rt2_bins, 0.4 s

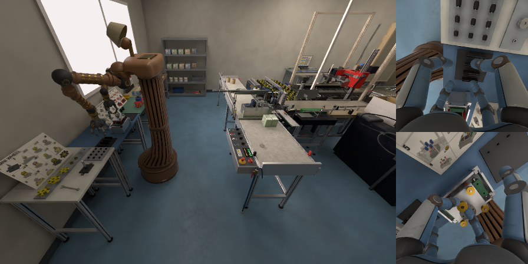R 445 -10 232, 1 -11 -99, -99 -12 0, 22, tips 0 -20 178, 116 0 177, 0 21 178, -118 0 176. L 387 388 195, 0 0 -100, 61 79 0, 66, tips 0 42 179, 43 0 179, 0 -43 179, -43 0 179. Base. Camera -602 1650 1101, -1 -82 -58, -100 1 0

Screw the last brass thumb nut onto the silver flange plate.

0 129 172 111 128 129 135 246 128 128 128 128 128 128 128 128 128 128 128 128 128 128 128 128 128 128 170 128 128 128 128 128 128 128 128 128 128 128 128 128 128 128
